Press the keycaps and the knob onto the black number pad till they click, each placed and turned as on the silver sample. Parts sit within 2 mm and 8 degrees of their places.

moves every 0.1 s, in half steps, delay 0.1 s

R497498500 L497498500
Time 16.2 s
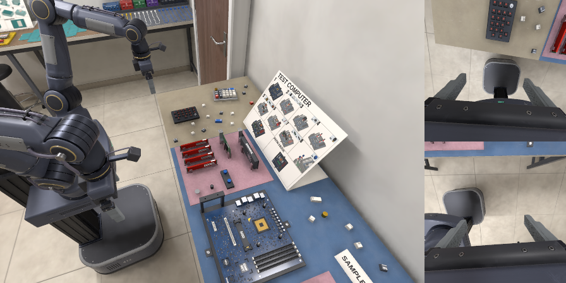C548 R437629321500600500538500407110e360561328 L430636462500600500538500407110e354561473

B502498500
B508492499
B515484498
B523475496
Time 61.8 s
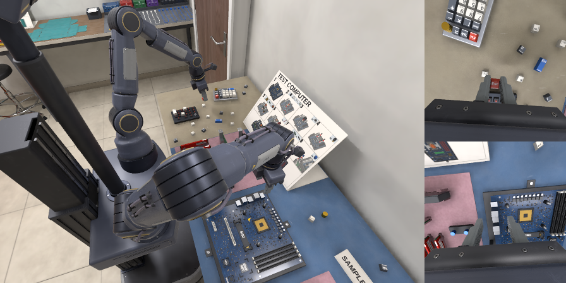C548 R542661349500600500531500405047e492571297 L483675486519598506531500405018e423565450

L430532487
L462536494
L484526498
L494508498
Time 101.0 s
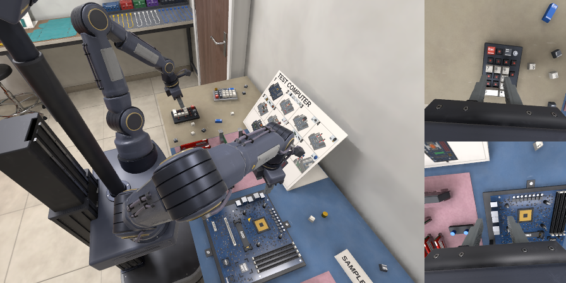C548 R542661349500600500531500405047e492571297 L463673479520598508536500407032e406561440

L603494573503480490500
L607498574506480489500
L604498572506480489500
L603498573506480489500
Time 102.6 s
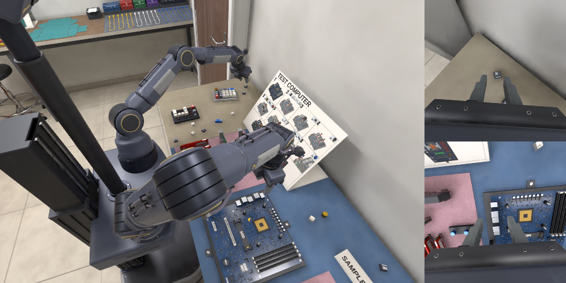C548 R542661349500600500531500405047e492571297 L549682538530587540580500440032e470612468

L512540511
L502540504
L497526500501500498500
L498510499
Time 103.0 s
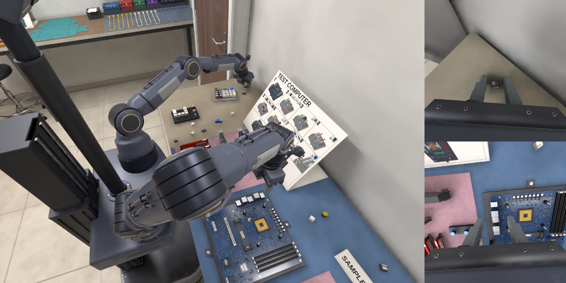C548 R542661349500600500531500405047e492571297 L550690540530586541581500441032e473619469

L498500499
hold
L498500499500500500484
hold
hold
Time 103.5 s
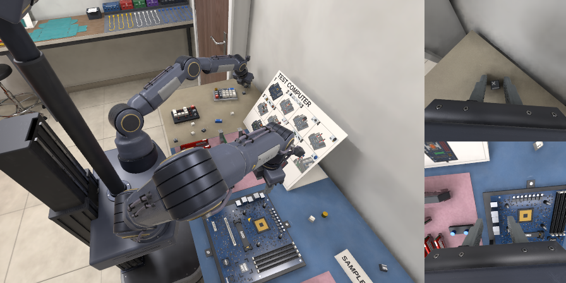C548 R542661349500600500531500405047e492571297 L550690540530586542581500441027e473619469

hold
hold
L498486499
L497466498
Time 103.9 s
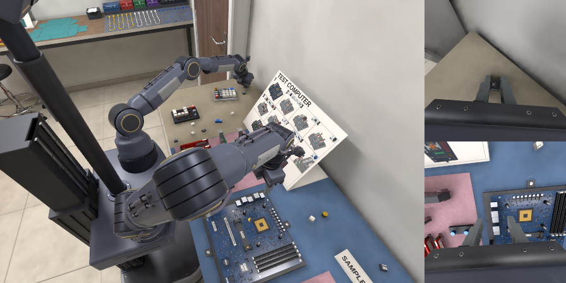C548 R542661349500600500531500405047e492571297 L550690540530586541581500441018e473619469

L487442490501508498500
L473434477500518500500
L449438458500534500500
L428448443500548500500
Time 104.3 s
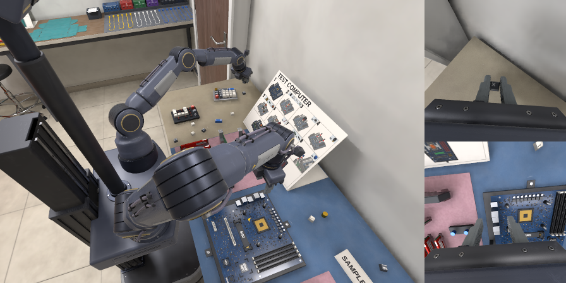C548 R542661349500600500531500405047e492571297 L545678535535586537572500431018e464603469

L412458431500556500500
L405476420500562500500
L401492415500554500500
L398498412499538502500
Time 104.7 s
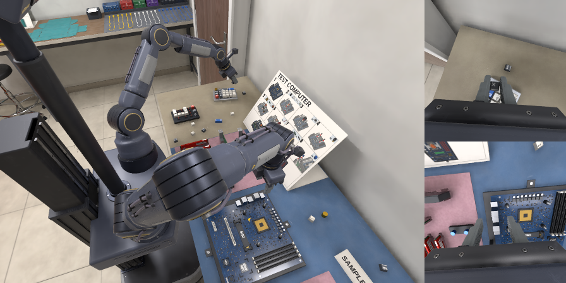C548 R542661349500600500531500405047e492571297 L528673522547585523543501410018e445588471

L398498412497520500500
L397500411
L395500413
L394500412
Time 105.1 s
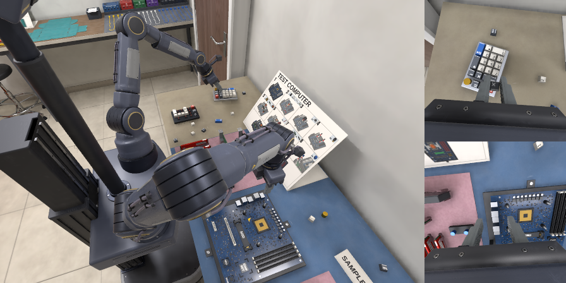C548 R542661349500600500531500405047e492571297 L507673504549585516531500405018e425576466

L397500414
L395500413
L405504420
L420512434
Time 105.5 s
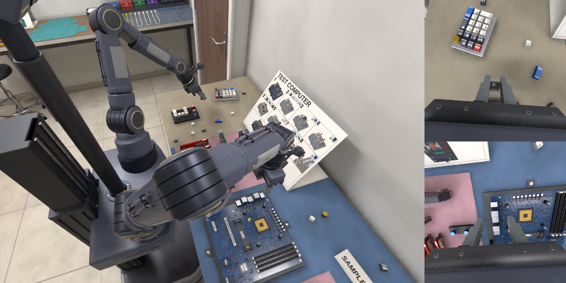C548 R542661349500600500531500405047e492571297 L483673484549585516531500405018e408564449

L436518449
L449524458
L460532470
L476532482
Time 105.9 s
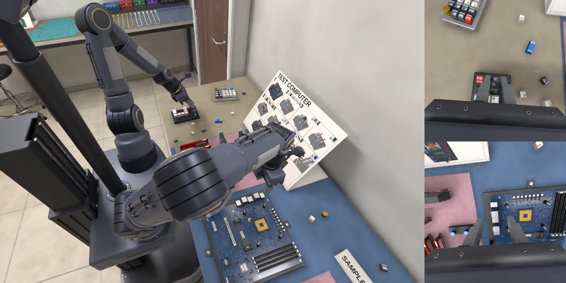C548 R542661349500600500531500405047e492571297 L472678475549586516531500405018e405563445

hold
L495504496
hold
hold
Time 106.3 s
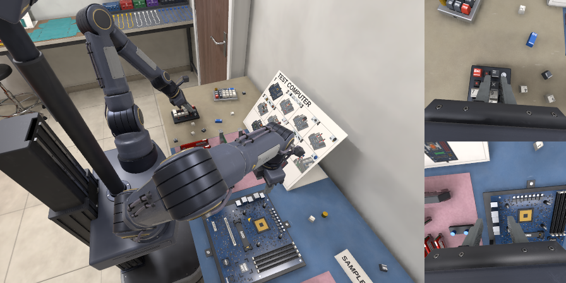C548 R542661349500600500531500405047e492571297 L471681474549586516531500405018e404564447

hold
L500502500
L502506501
L502512501
L500514500
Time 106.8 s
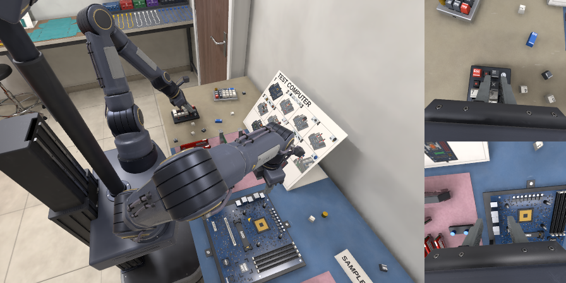C548 R542661349500600500531500405047e492571297 L472682474549586516531500405018e404565450

L498510499502500501500
hold
hold
hold
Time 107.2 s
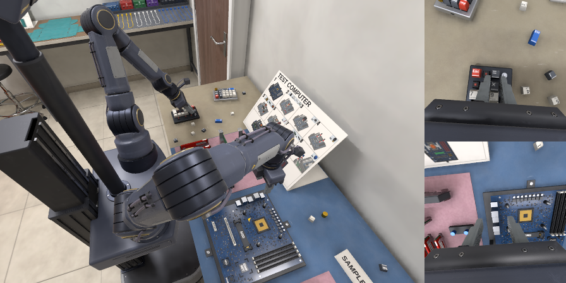C548 R542661349500600500531500405047e492571297 L472684474549586516531500405018e405566451

hold
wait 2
L496498499
hold
hold
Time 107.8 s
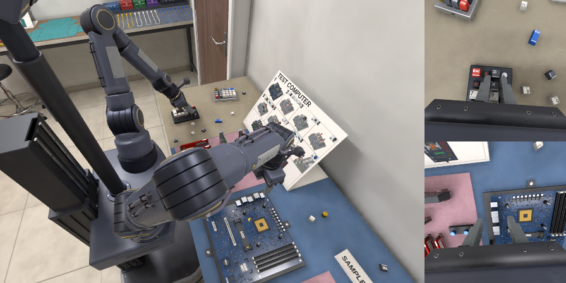C548 R542661349500600500531500405047e492571297 L472683474549586516531500405018e405566451

L498500499500500500510
hold
hold
hold
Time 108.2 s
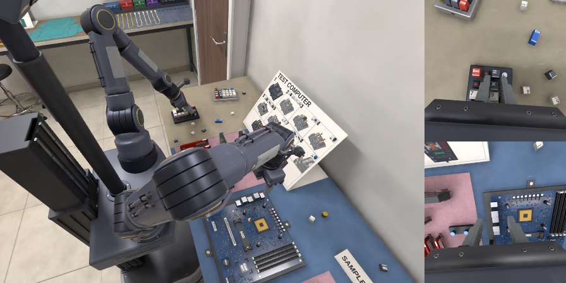C548 R542661349500600500531500405047e492571297 L472684474549586516531500405026e405566451

hold
hold
L497486500
L495476504
L488478516
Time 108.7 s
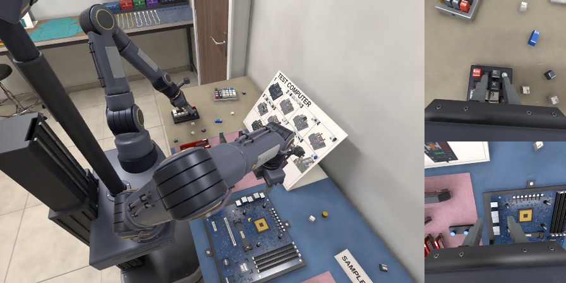C548 R542661349500600500531500405047e492571297 L471681475548586516531500405028e405565448

L482490527
L486504522
L494514508
L498512499
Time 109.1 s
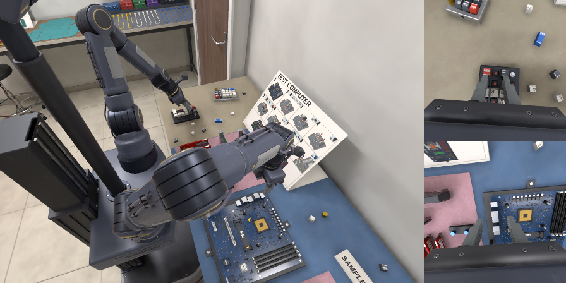C548 R542661349500600500531500405047e492571297 L469682479549586516531500405028e403565449

hold
hold
hold
L498490496500500500520
L500480497e496490479
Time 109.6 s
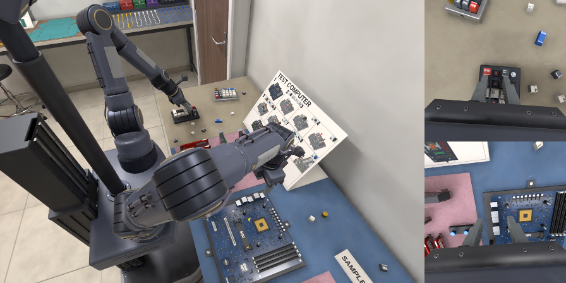C548 R542661349500600500531500405047e492571297 L469682479549586516531500405028e403565449

L506480499499496502500
L511484506498490503500
L519484505496490505500
L518484506498488506500
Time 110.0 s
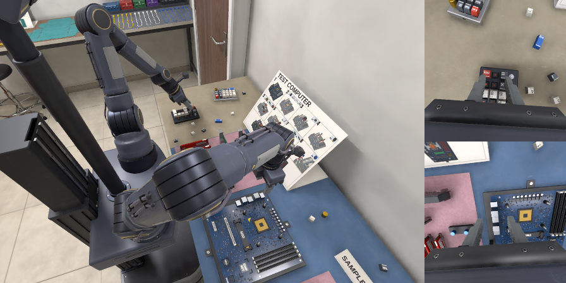C548 R542661349500600500531500405047e492571297 L471678479547587517535499406048e405563445

L518490506497486508500
L525494507496482509500
L530498507493478512500
L532498507493476512500
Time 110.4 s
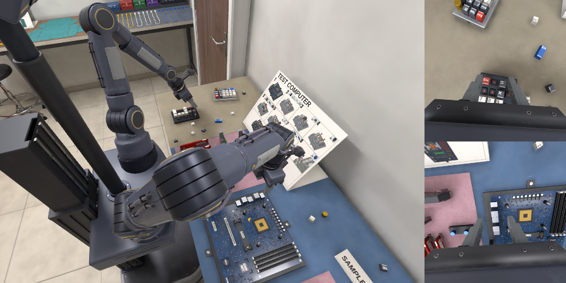C548 R542661349500600500531500405047e492571297 L475677480540590519543499410048e408563446

L531498506493476512500
L531498506494476511500
L534498505493474512500
L548498496484460518500
